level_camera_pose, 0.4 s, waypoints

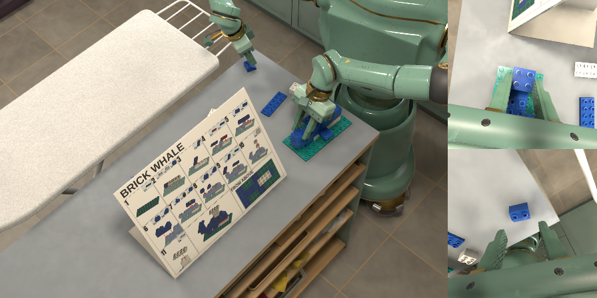R -27 1281 1190, 29 95 12, -37 0 93, 48. L 111 1260 879, -32 90 -29, -65 1 76, 30. Base. Camera 2179, -7 83 55, 100 8 0
R493820548529595512463500593048 L528815470468590471435501576030 B500500500

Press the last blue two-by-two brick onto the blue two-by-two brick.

L528818470468590471435501576021
